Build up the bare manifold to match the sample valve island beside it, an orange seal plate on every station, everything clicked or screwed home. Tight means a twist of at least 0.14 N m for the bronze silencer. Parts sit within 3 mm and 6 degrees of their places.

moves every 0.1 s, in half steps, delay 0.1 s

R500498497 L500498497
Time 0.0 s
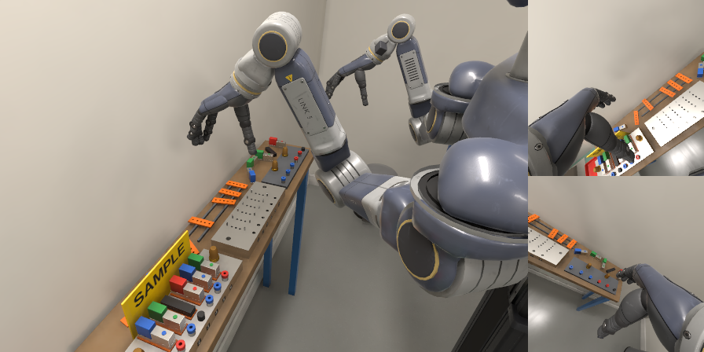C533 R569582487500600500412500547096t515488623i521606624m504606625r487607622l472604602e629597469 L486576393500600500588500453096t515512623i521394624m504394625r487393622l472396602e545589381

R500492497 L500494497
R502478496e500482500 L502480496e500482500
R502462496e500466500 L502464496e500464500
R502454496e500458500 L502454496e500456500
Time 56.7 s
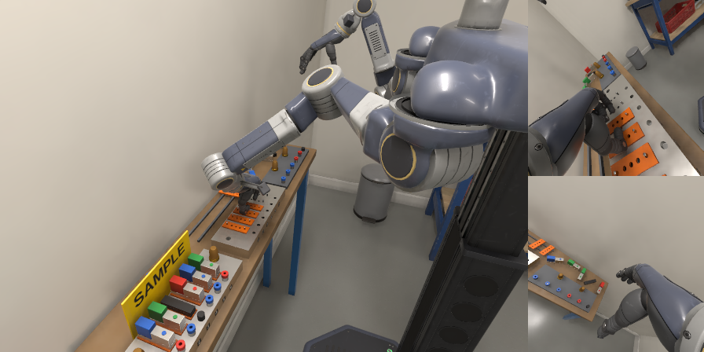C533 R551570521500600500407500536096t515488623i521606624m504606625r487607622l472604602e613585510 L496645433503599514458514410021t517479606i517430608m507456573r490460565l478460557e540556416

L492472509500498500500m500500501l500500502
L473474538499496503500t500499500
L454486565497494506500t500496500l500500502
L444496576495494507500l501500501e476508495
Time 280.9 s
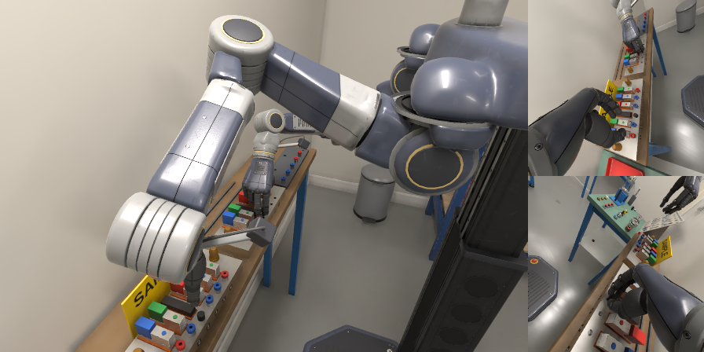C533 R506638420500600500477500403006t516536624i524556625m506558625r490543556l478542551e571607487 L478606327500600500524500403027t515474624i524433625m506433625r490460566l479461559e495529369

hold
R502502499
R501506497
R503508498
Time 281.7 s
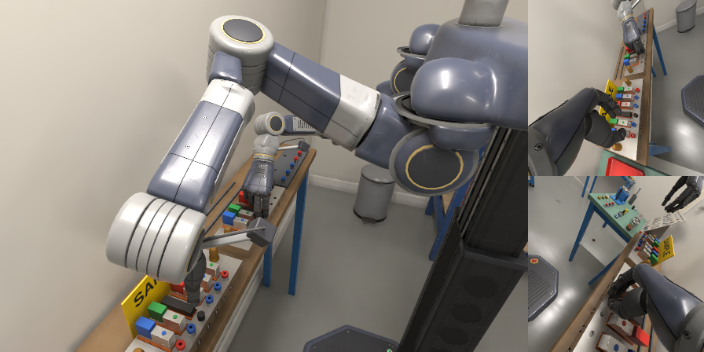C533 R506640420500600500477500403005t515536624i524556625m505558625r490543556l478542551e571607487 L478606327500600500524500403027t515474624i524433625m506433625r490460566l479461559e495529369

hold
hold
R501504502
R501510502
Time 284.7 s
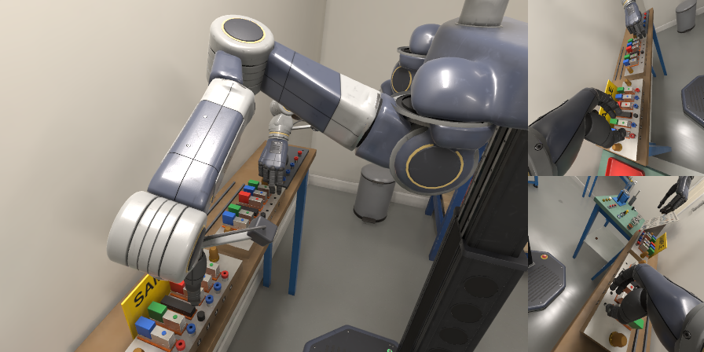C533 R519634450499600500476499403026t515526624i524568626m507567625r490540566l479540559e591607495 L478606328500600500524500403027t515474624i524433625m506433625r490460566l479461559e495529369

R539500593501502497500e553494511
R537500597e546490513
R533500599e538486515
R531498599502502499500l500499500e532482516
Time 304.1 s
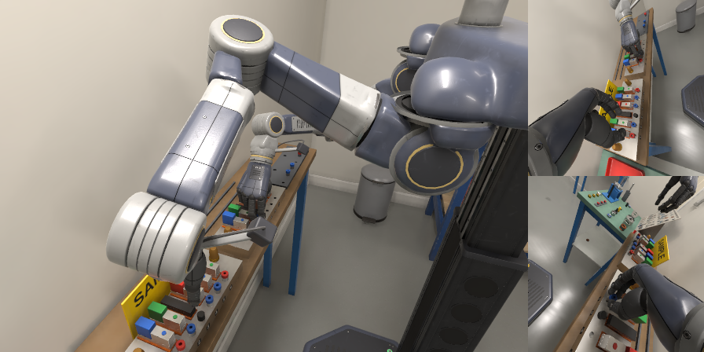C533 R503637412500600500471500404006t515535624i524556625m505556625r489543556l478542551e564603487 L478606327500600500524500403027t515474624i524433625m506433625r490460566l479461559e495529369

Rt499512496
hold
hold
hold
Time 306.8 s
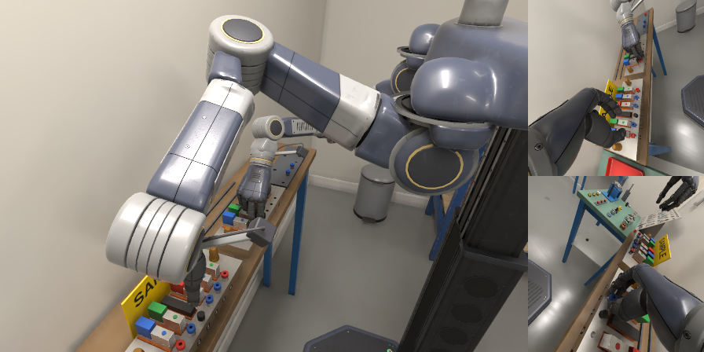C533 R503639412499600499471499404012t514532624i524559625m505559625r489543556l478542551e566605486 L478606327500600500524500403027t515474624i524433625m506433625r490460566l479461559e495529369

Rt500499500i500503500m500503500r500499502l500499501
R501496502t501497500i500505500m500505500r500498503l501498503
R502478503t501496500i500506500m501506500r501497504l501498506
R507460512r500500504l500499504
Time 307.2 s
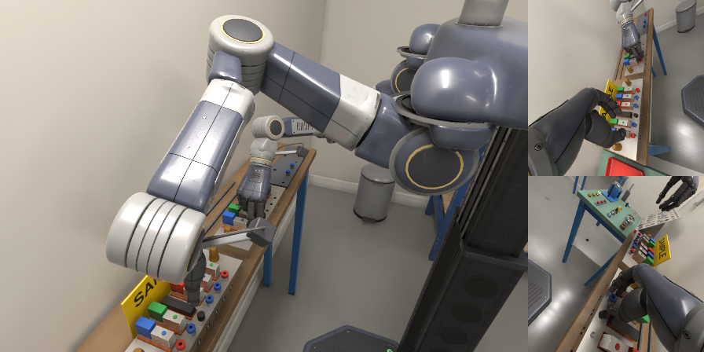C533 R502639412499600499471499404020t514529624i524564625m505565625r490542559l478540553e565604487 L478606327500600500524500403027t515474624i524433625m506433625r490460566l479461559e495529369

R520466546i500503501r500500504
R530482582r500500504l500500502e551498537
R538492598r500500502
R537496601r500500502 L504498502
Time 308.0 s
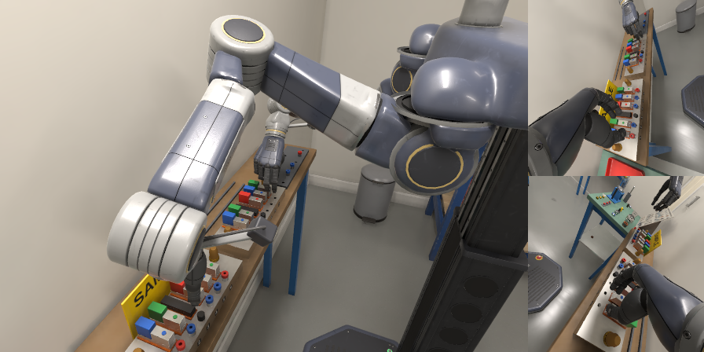C533 R515632447499600499472499404027t515526624i524568626m506568625r490541565l479540558e590604498 L478606328500600500524500403027t515474624i524433625m506433625r490460566l479461559e495529369

R538500603l500499501e550490515
R536498599e542486513
R534500600e536484514
R535506598502498499500
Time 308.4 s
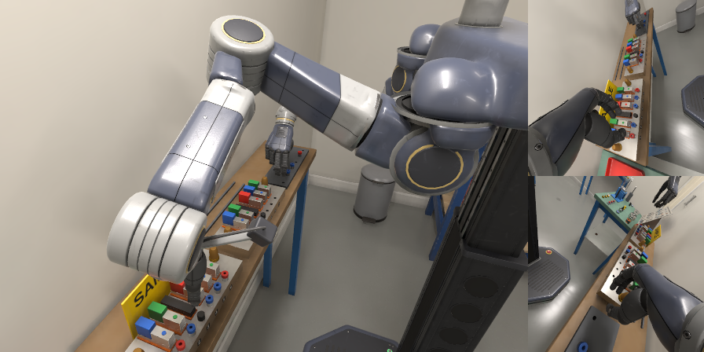C533 R524632473500600499472499404027t515526624i524568626m506568625r490540566l478539560e601601501 L478606328500600500524500403027t515474624i524433625m506433625r490460566l479461559e495529369

R529520580
R520532555
R511536528
R504530507
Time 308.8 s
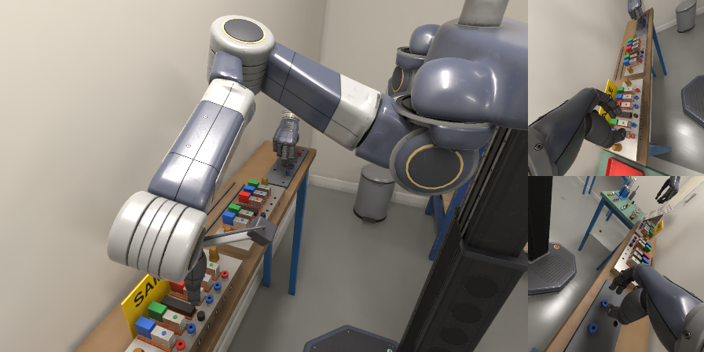C533 R528638486500600500473500404027t515526624i524568626m506568625r490540566l478539560e605602501 L478606328500600500524500403027t515474624i524433625m506433625r490460566l479461559e495529369

R500516500
hold
hold
hold
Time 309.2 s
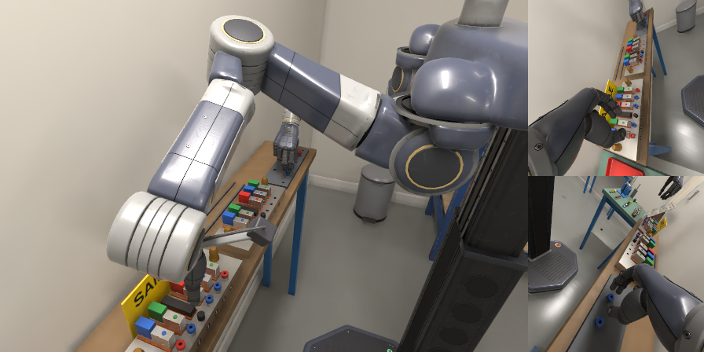C533 R528641486500600500473500404027t515526624i524568626m506568625r490540566l478539560e605602500 L478606328500600500524500403027t515474624i524433625m506433625r490460566l479461559e495529369

hold
hold
R502498496
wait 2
R502500499
hold
R499506498
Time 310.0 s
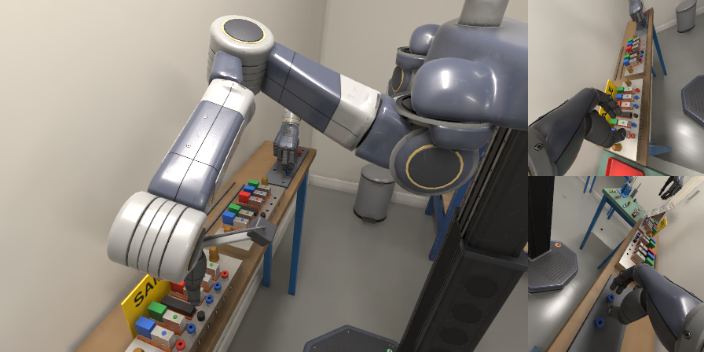C533 R528641486500600500473500404027t515526624i524568626m506568625r490540566l478539560e605602500 L478606328500600500524500403027t515474624i524433625m506433625r490460566l479461559e495529369

R498514497
R498520497
R498518497
R501510497
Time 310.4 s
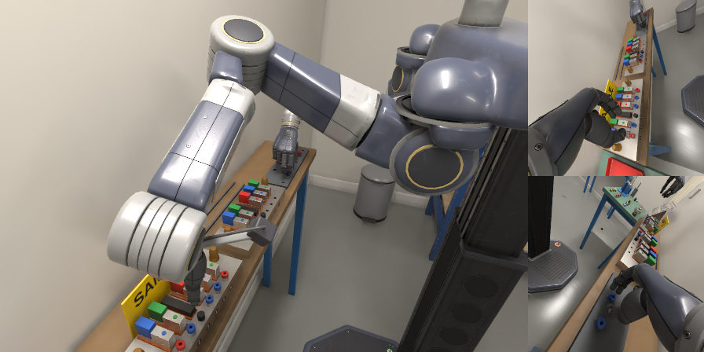C533 R527645485500600500473500404027t515526624i524568626m506568625r490540566l478539560e605604499 L478606328500600500524500403027t515474624i524433625m506433625r490460566l479461559e495529369

hold
R502500499
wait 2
Rt500504500i500494500m500495500
hold
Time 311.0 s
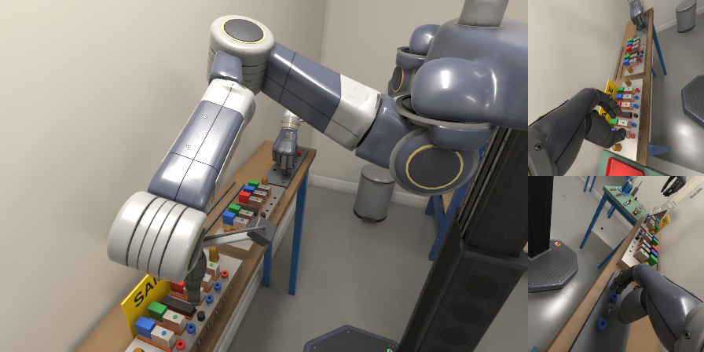C533 R527645485500600500473500404025t515527624i524567626m506567625r490540566l478539560e605604499 L478606328500600500524500403027t515474624i524433625m506433625r490460566l479461559e495529369

Ri500494500m500495500
Rt500503500i500494500m500495500
Rt500503500i500494500m500495500
Ri499494499m500495500
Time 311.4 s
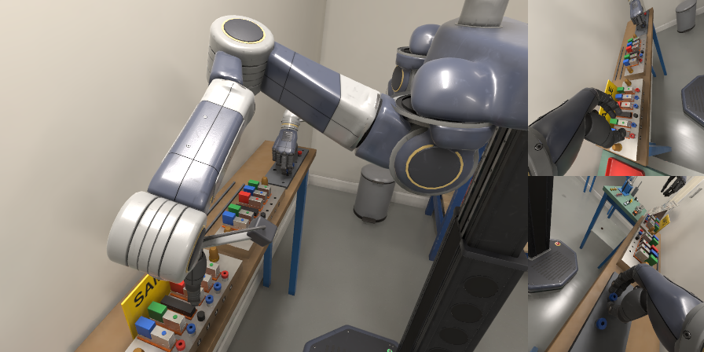C533 R527645485500600500473500404013t515531624i524559626m506560625r490540566l478539560e605604499 L478606328500600500524500403027t515474624i524433625m506433625r490460566l479461559e495529369

Rt500503500i499493499m500495500
Rt500499500i500499500m500495500
Rt501504499i499498499m500499499
Rt501511497i499496498m500497498r500500497l501501498
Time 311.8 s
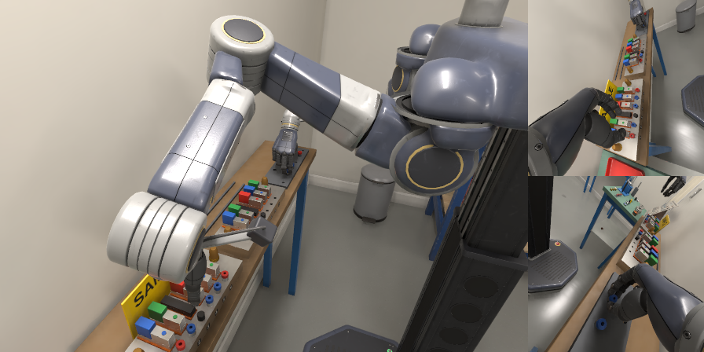C533 R527645485500600500473500404010t515531624i524556626m506557626r490540566l478539560e605604499 L478606328500600500524500403027t515474624i524433625m506433625r490460566l479461559e495529369

hold
Rr500500497l501501497
Ri499494499m499495498r500500497
R502488499i499494498r500500497l500500498e498490508
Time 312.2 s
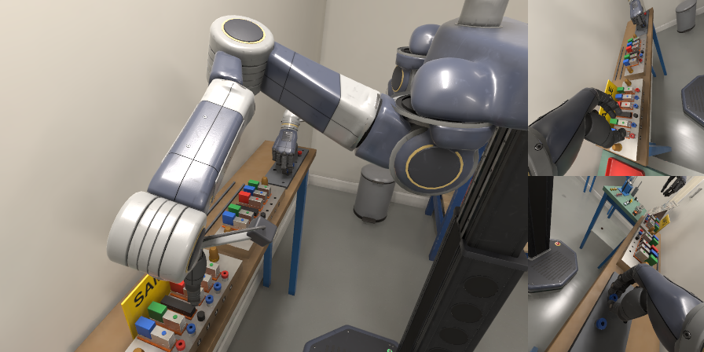C533 R527645485500600500473500404007t516534624i524556626m506557625r490540562l479540556e605604499 L478606328500600500524500403027t515474624i524433625m506433625r490460566l479461559e495529369

R501470497r500500497l500500498
R498460480
R492462449r500501497l500501498
R489472424500498500500
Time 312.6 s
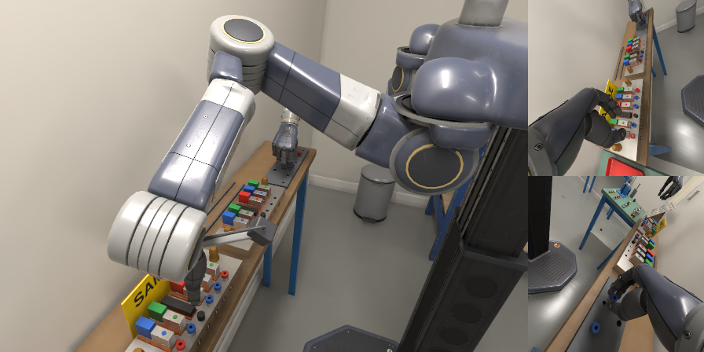C533 R526638480500600500473500404007t516534624i524555625m506556625r490540559l479540554e604602500 L478606328500600500524500403027t515474624i524433625m506433625r490460566l479461559e495529369

R487486408t500508498r500501498l500501498e477510492
R486494402500498500500e472510491
R483494402500496500500r500501498l500501498e465510490
R478492402e455508489
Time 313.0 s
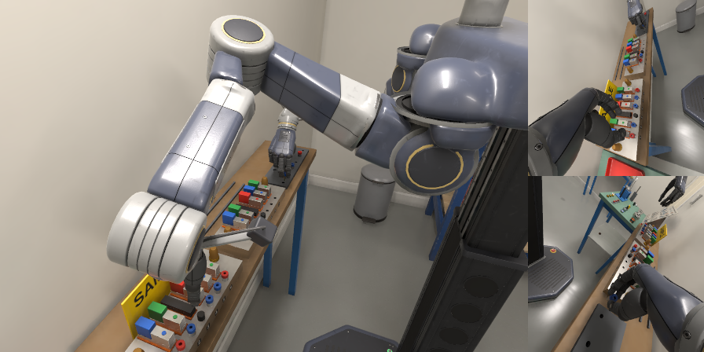C533 R522636460500600501475501403007t515534624i524555625m506556625r490541557l478541552e598605498 L478606328500600500524500403027t515474624i524433625m506433625r490460566l479461559e495529369

R471492404498498501500e444504491
R465492410498498501500t499509497r499502499
R462494413t499511497
R462496421499498503500t500512496i498494498m500495497
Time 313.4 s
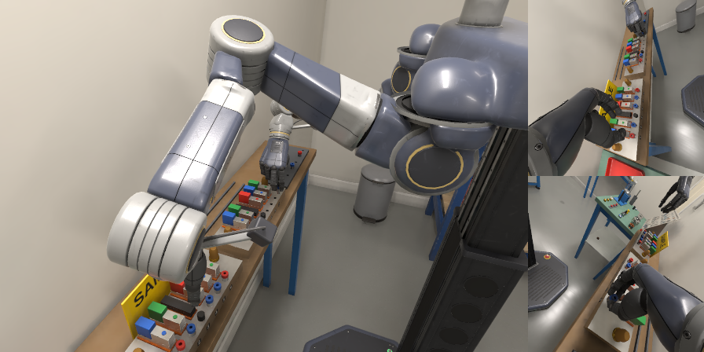C533 R515634439501600500476500403006t515534624i524555625m506557625r490543556l478542551e584605495 L478606328500600500524500403027t515474624i524433625m506433625r490460566l479461559e495529369

R467500434t501512496m500494497
R478506453
R489514472500500500500t500509497i499494498m500495497
R498514488t500508498i499495498m500495498
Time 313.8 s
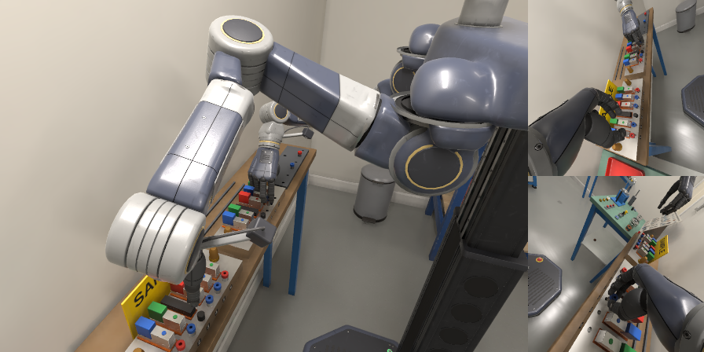C533 R509636428501600500477501403006t515534624i524555625m506557625r490543555l478542551e575605492 L478606327500600500524500403027t515474624i524433625m506433625r490460566l479461559e495529369

Rt500507498m500496498
hold
hold
hold
hold
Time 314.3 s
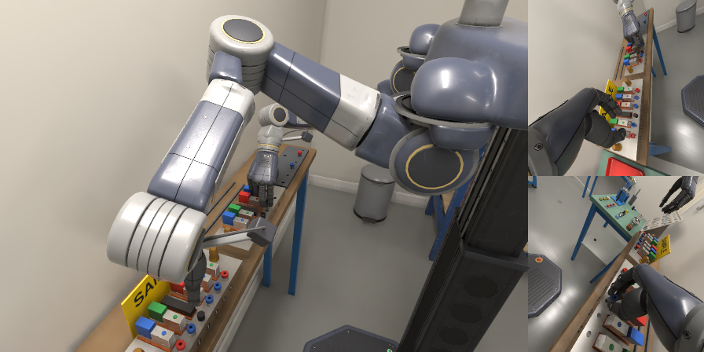C533 R509637428500600500477500403007t515534624i524555625m506557625r490543555l478542551e575605492 L478606328500600500524500403027t515474624i524433625m506433625r490460566l479461559e495529369

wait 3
R502504499504500500500
R501508497509500500500e484488504
R501508497
R503506501
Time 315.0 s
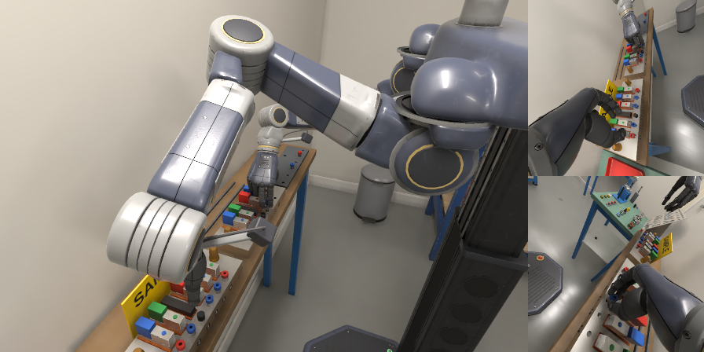C533 R508638427501600504477504403007t515534624i524555625m506557625r490543555l478542551e573604492 L478606328500600500524500403027t515474624i524433625m506433625r490460566l479461559e495529369

R503506501
R503504501
hold
hold
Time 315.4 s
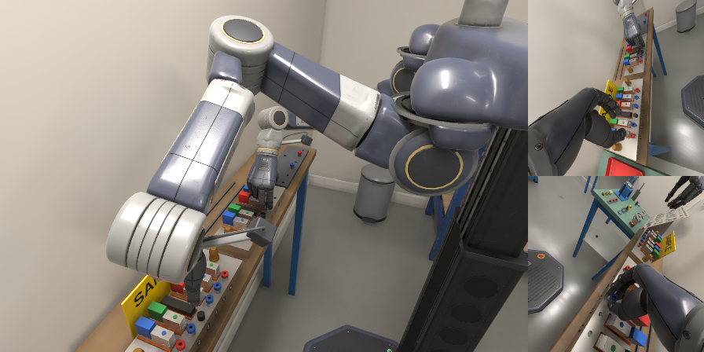C533 R509639428501600504477504403007t515534624i524555625m506557625r490543555l478542551e574604492 L478606328500600500524500403027t515474624i524433625m506433625r490460566l479461559e495529369

R502500499
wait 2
R504498500502500499500
R503502501
R502508499
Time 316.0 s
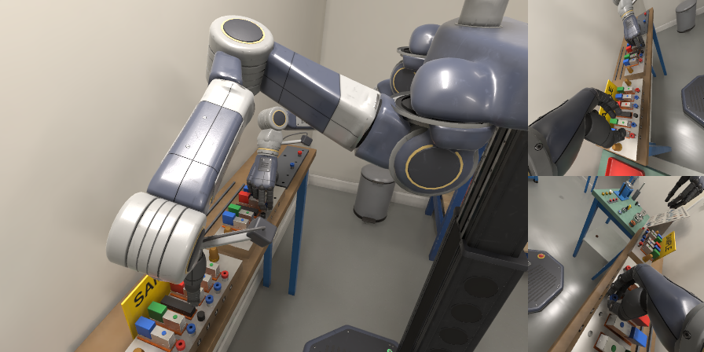C533 R509639428501600505477505403007t515534624i524555625m506557625r490543555l478542551e574604492 L478606328500600500524500403027t515474624i524433625m506433625r490460566l479461559e495529369

R502510499
R503508501
R501506502
R501506502t500510497
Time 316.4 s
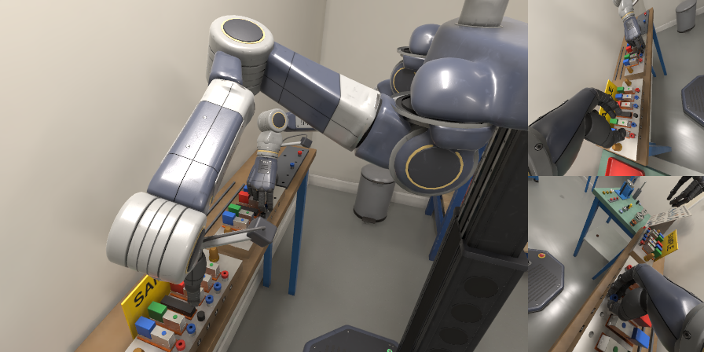C533 R509641427501600505477505403006t515534624i524555625m506557625r490543555l478542551e574605491 L478606328500600500524500403027t515474624i524433625m506433625r490460566l479461559e495529369

R503502501t500511496i498495498m500495498
R503496501t500513496i498494498
R503494501
Rt500510497i499495498
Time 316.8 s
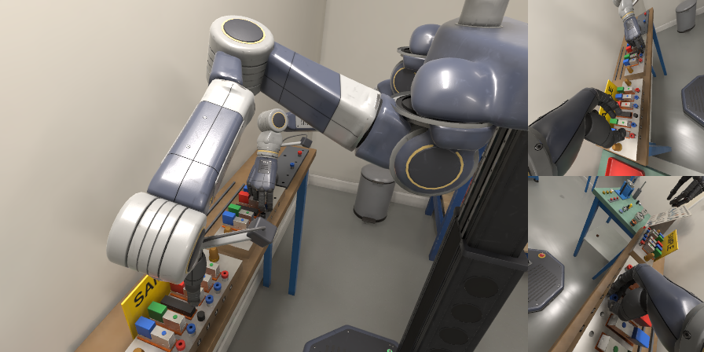C533 R509641428501600505477505403006t514535624i523555625m506557625r490543555l478542551e574605491 L478606328501600500524500403027t515474624i524433625m506433625r490460566l479461559e495529369

Rt500508498i499496499m501496499
R502496499i499495498m500495498
Rt500510497i499494498
Rt500509497i499495498
Rt501511496i499495498
Rt500505499i499497499m500497499
R501498502t500499500i499500500m501500500
Rt500498500i500501500m500502500
Rt500497500i500503500m500503500
Rt500496500i500503500m499504500
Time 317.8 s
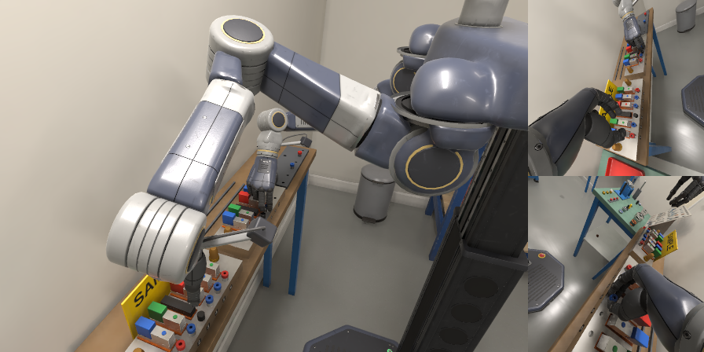C533 R508641428501600505477505403011t514532624i524557626m506559626r490543555l478542551e574605492 L478606327500600500524500403027t515474624i524433625m506433625r490460566l479461559e495529369

Rt500497500i500503500
R503500501t500499500i500503500
Rt500501500
Ri500501500
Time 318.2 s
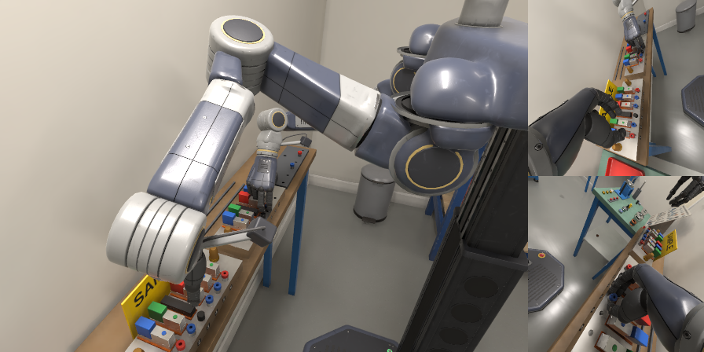C533 R508641428501600505477505403016t514530624i524561626m505562626r490543555l478542551e574605492 L478606328500600500524500403027t515474624i524433625m506433625r490460566l479461559e495529369

R504500500i500503500m501502500r500499502l500500502
Rr500498506l501498505
R503500501r500498504l501497505
R503500501t501500500l501498505
Rm500501500r500500502
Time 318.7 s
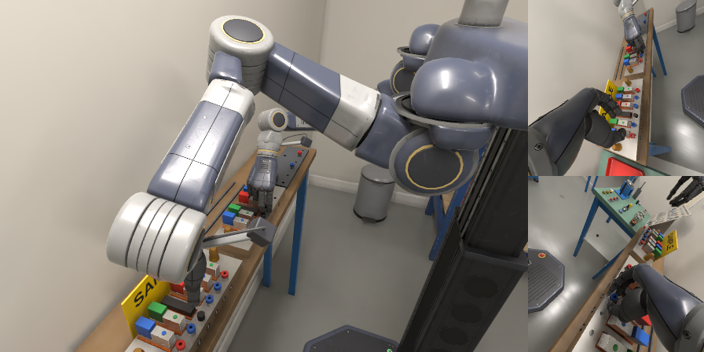C533 R509641428501600505477505403018t514530624i524564626m506563625r490541560l478540556e574605492 L478606328500600500524500403027t515474624i524433625m506433625r490460566l479461559e495529369

R503496501t501496501i500504500m500505500r500500502
R503476501m500506500l500500502
R504456507t500496500r500500502
R513450534m500501500r500500502
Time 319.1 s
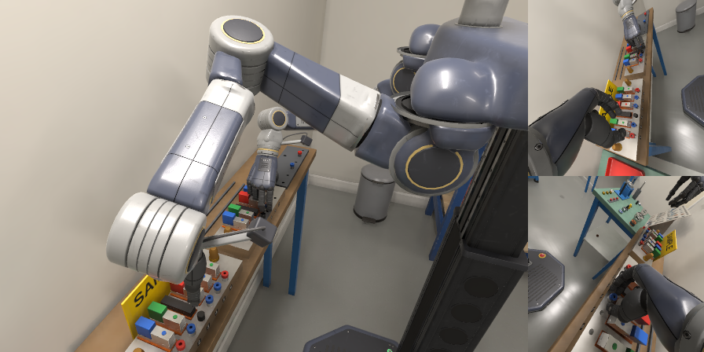C533 R509637428501600505477505403025t515527625i524567626m506568625r490541562l478539559e573603493 L478606328500600500524500403027t515474624i524433625m506433625r490460566l479461559e495529369

R523456568498502501500m500499500r500500502e534484531
R533474590r500500502e557490532
R537490601498502501500e566498522
R535496602497502499500r500499501e564500516
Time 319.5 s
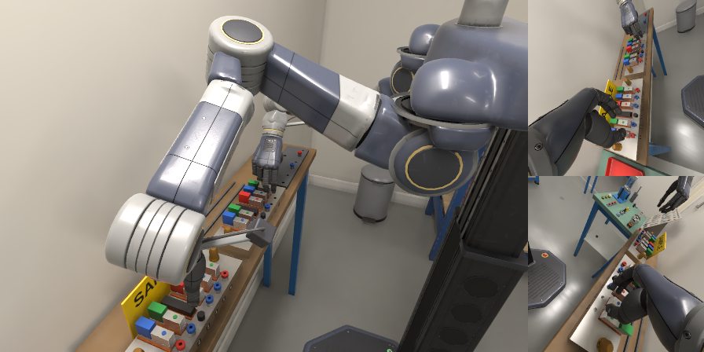C533 R514630444500600504476504403027t515526624i524568626m506568625r490541565l478539559e585602499 L478606328501600500524500403027t515474624i524433625m506433625r490460566l479461559e495529369

R532498601497502499500r500499501e557496516
R532500601499504498500e552494514
R535502602499504498500e548492512
R537500601e543488510
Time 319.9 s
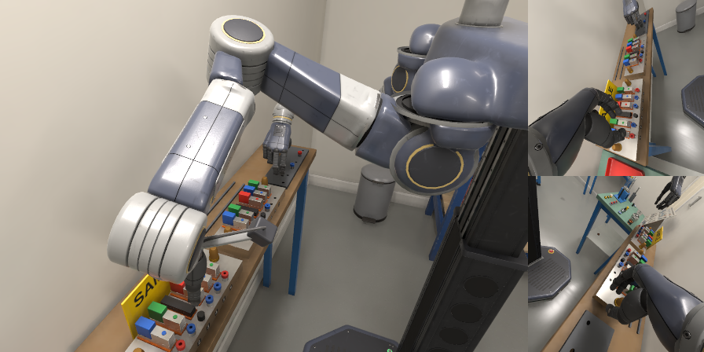C533 R521630467500600502474502404027t515526624i524568626m506568625r490540566l478539559e598601501 L478606328500600500524500403027t515474624i524433625m506433625r490460566l479461559e495529369

R538500598500502500500e538486510
R539502600498504501500e534484511
R538510598
R528528574
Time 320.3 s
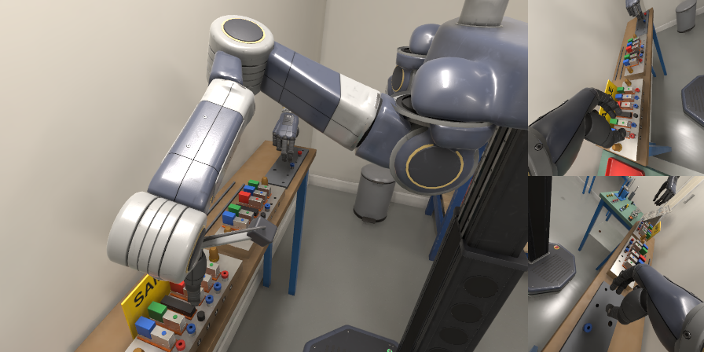C533 R529630489499600500471500404027t515526624i524568626m506568625r490540566l478539559e606598503 L478606328500600500524500403027t515474624i524433625m506433625r490460566l479461559e495529369

R516544544
R508544518
R503532505500502500500
R502516499
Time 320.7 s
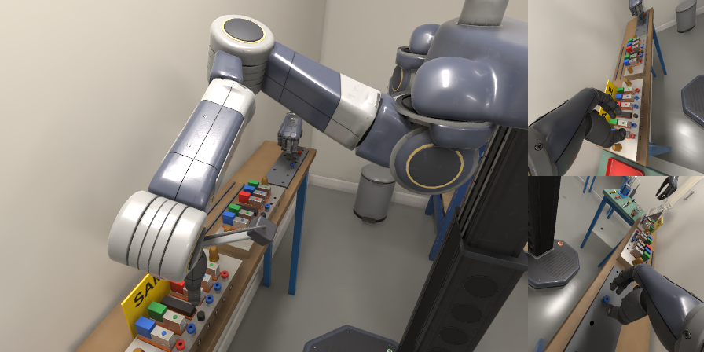C533 R532639498500600500471500404027t515526624i524568626m506568625r490540566l478539559e607600501 L478606328500600500524500403027t515474624i524433625m506433625r490460566l479461559e495529369

hold
hold
hold
hold
R499498498
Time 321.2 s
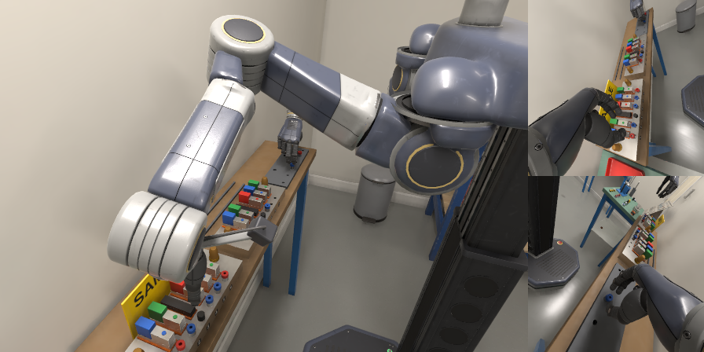C533 R532640498500600499471499404027t515526624i524568626m506568625r490540566l478539559e607600501 L478606328500600500524500403027t515474624i524433625m506433625r490460566l479461559e495529369

R498498497
R501498497
hold
hold
R503510498
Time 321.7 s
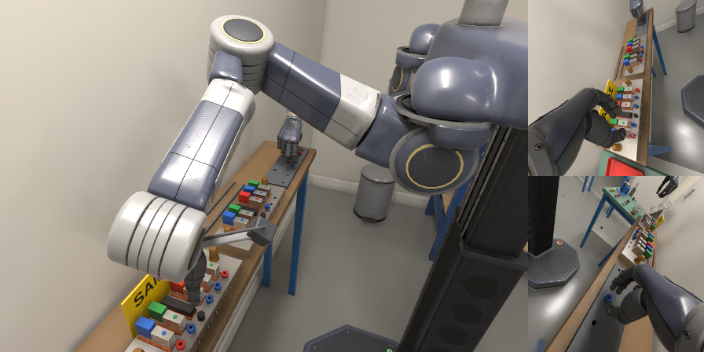C533 R532640498500600500471499404027t515526624i524568626m506568625r490540566l478539559e607600501 L478606328500600500524500403027t515474624i524433625m506433625r490460566l479461559e495529369

R503522498
R502522496
R502516496
R502508499
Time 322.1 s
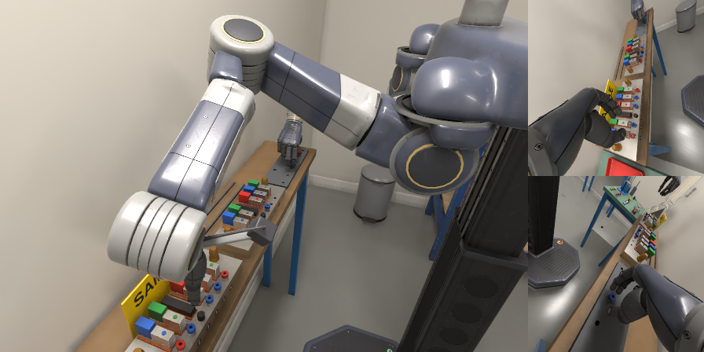C533 R532644498500600499471499404027t515526624i524568626m506568625r490540566l478539559e607602500 L478606328500600500524500403027t515474624i524433625m506433625r490460566l479461559e495529369

Re499494505
hold
hold
Rt500504500i500495500m500496500
